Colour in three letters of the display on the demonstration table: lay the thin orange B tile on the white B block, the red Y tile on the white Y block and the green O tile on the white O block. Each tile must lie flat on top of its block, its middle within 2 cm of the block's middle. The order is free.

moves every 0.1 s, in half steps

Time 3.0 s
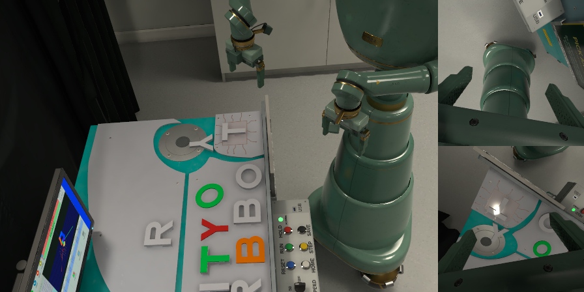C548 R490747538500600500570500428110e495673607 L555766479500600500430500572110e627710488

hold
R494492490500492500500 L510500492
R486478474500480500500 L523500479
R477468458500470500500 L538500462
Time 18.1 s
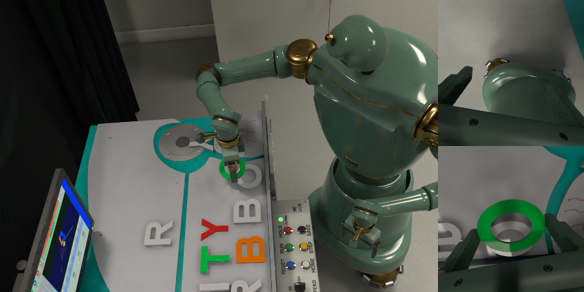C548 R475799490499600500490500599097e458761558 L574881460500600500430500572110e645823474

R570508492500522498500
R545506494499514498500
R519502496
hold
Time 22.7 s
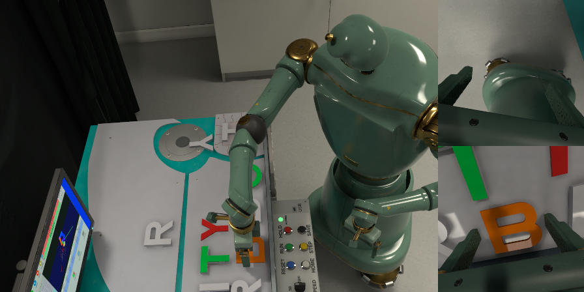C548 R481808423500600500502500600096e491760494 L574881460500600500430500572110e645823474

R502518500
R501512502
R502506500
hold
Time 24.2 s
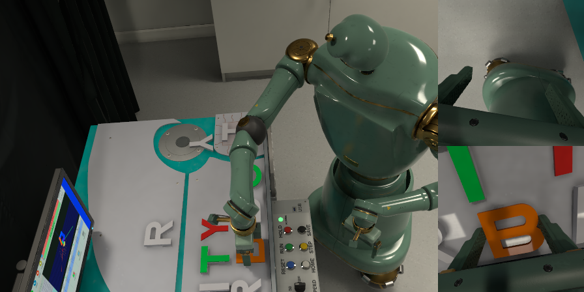C548 R481811423500600500502500600079e490762495 L574881460500600500430500572110e645823474

R502498500500500500490
R501490502500500500490
R501474504500500500490
R499454514
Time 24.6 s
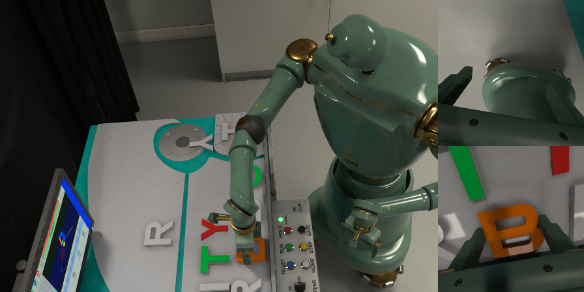C548 R481808423500600500502500600079e490761495 L574881460500600500430500572110e645823474

R499442531
R497446557
R496466585
R496488604
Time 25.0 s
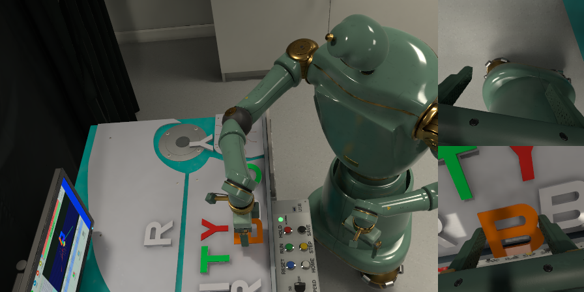C548 R481798434499600499502501600079e478760505 L574881460500600500430500572110e645823474

R496504604
R498510590
R500510570
R500506545
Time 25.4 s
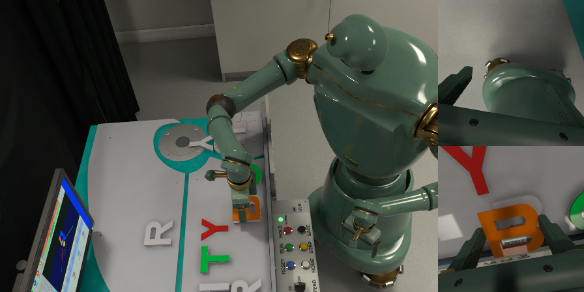C548 R480799453499600499502501600079e467762522 L574881460500600500430500572110e645823474

R501502521
hold
hold
R500500500
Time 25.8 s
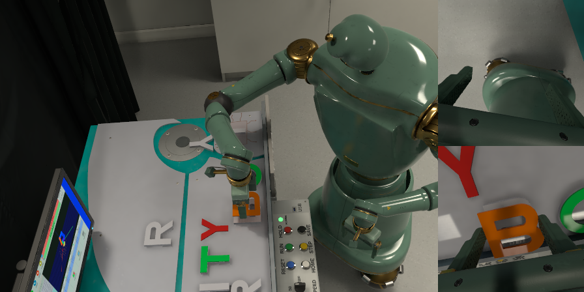C548 R480800455500600500502500600079e466762524 L574881460500600500430500572110e645823474

R500508500
R500520498
R500528498
R502530500
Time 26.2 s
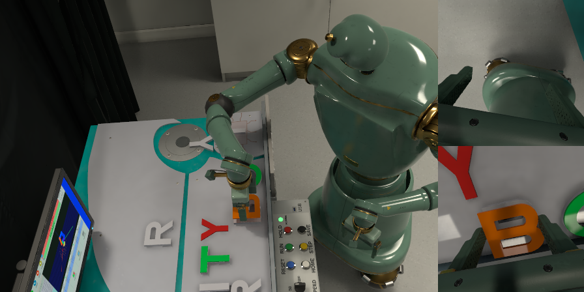C548 R480804455500600500502500600079e466765524 L574881460500600500430500572110e645823474

R504524501
R502518500
R500510500
hold
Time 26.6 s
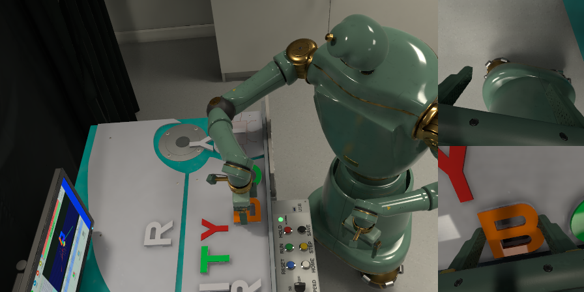C548 R480808455500600500502500600079e467768524 L574881460500600500430500572110e645823474

hold
R502500500500500500514
hold
hold
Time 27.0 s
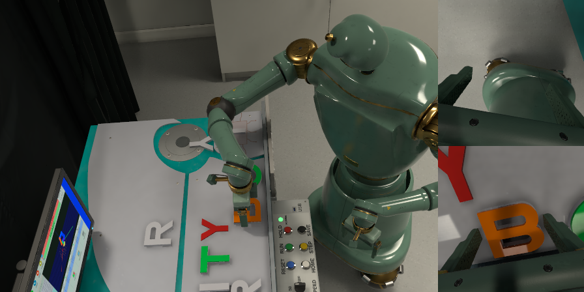C548 R480808455500600500502500600093e467768524 L574881460500600500430500572110e645823474

hold
R500496502
R498482500
R495466497500500500460
R484456490500500500460e498474489
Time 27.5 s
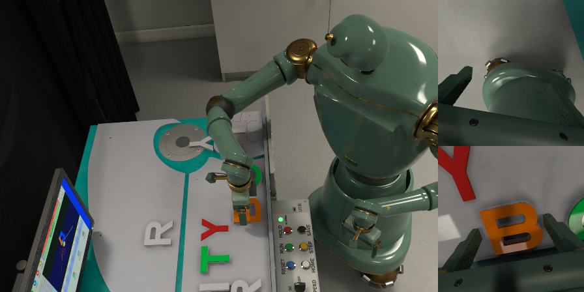C548 R480805455500600500502500600084e467766524 L574881460500600500430500572110e645823474

R467452484500500500460e502474484
R443464472500500500488
R427480462
R423496459
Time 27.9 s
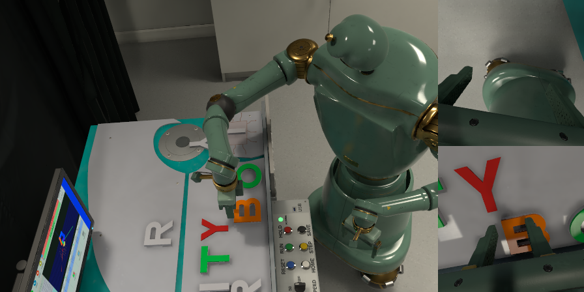C548 R469797449500600500502500600042e468761519 L574881460500600500430500572110e645823474

R430504465
R445508473
R456510477
R476508486
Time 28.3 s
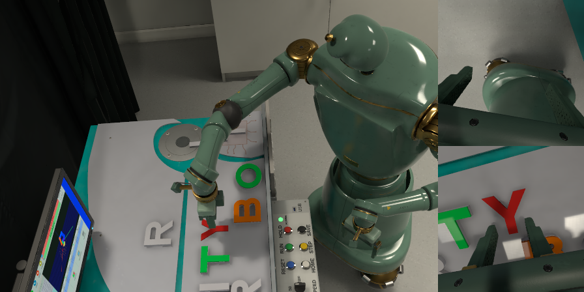C548 R456799443501600501502499600042e473760511 L574881460500600500430500572110e645823474

hold
R498500500
hold
hold
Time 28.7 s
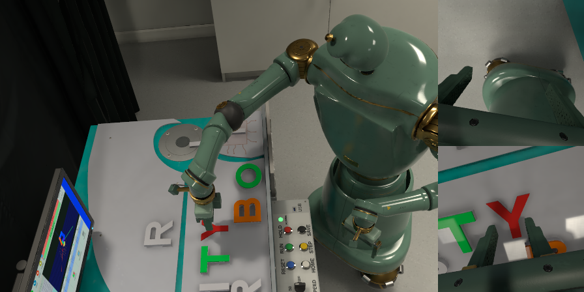C548 R455799442500600500502500600042e474760510 L574881460500600500430500572110e645823474

R516500500
R529502501
R531514501
R524526502
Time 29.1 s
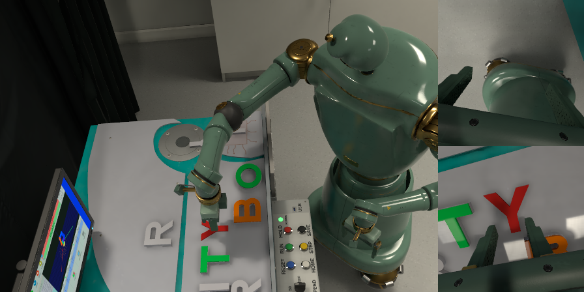C548 R460801442500600500502500600042e473762511 L574881460500600500430500572110e645823474

R516532502
R508534502
R504530501
R502524500
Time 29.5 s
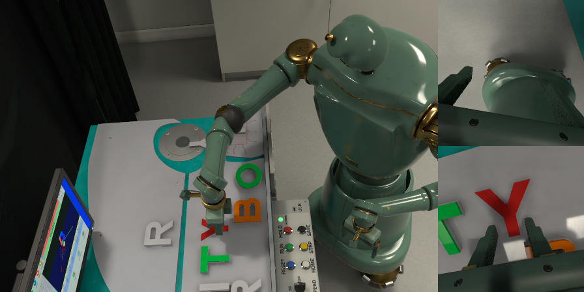C548 R462808442500600500502500600042e474767512 L574881460500600500430500572110e645823474

R500516500
R500512502
hold
hold
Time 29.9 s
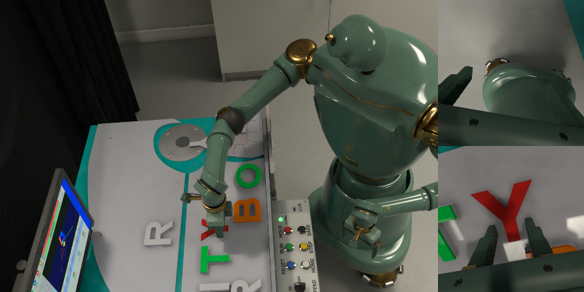C548 R462811442500600500502500600042e474768512 L574881460500600500430500572110e645823474

hold
R500498500500500500460
R500498500500500500460
R502498500500500500463
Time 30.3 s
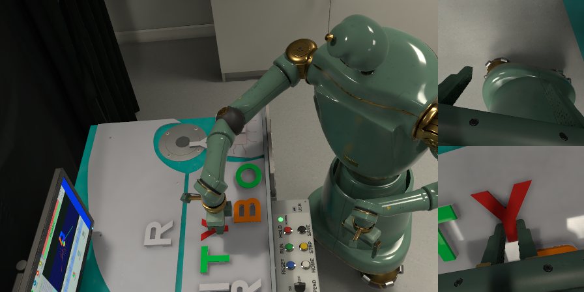C548 R462811442500600500502500600018e474768512 L574881460500600500430500572110e645823474

hold
R501490502
R501472502
R500460508500508500500
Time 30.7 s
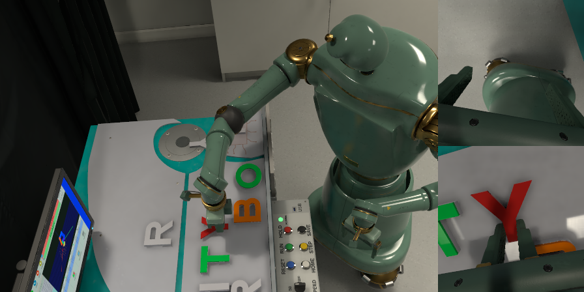C548 R462807442500600500502500600018e474767513 L574881460500600500430500572110e645823474

R496460516500522500500
R495468523500532500500
R496474528500536500500
R494478534500538500500
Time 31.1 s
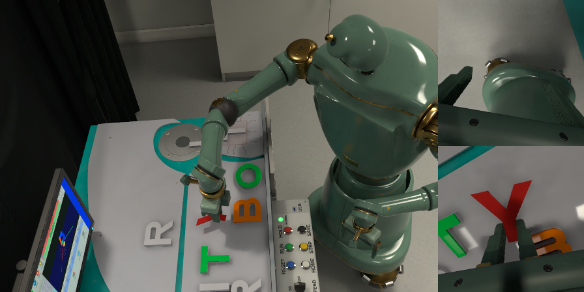C548 R461801447499600500522500597018e470763517 L574881460500600500430500572110e645823474

R492484535500538498500
R492488535500538498500
R492490535500538498500
R491492537500538500500
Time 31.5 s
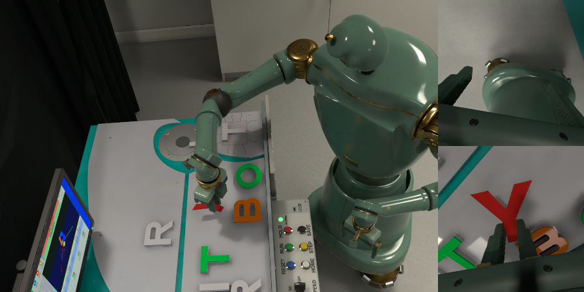C548 R459798455500600499552501585018e465760525 L574881460500600500430500572110e645823474

R489494537500538500500
R489496538502536499500
R489496538500538498500
R491496537500538500500
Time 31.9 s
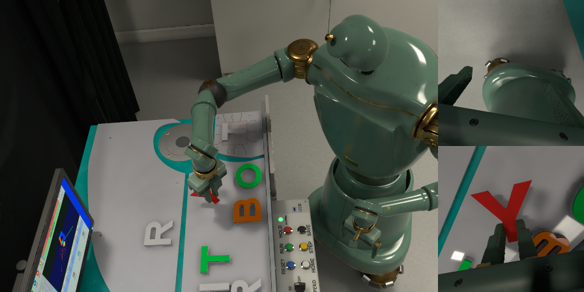C548 R456798463500600499574500567018e461757533 L574881460500600500430500572110e645823474

R492496535500536500500
R491498537502536500500e490496535
R491500539500538500500e491498537
R491500539500538498500e491492537
